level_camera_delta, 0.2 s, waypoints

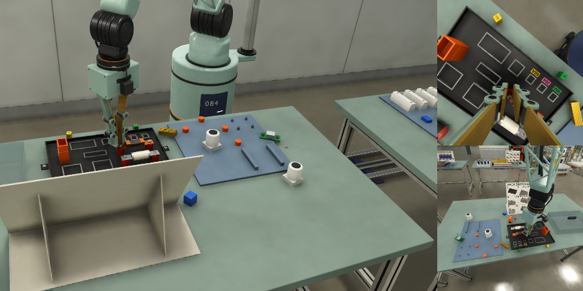R -237 760 1125, 0 100 -1, 60 0 80, 13. Base. Camera 1617, 5 56 83, 100 -10 0

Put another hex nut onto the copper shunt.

R499500496501465500511 B500500500
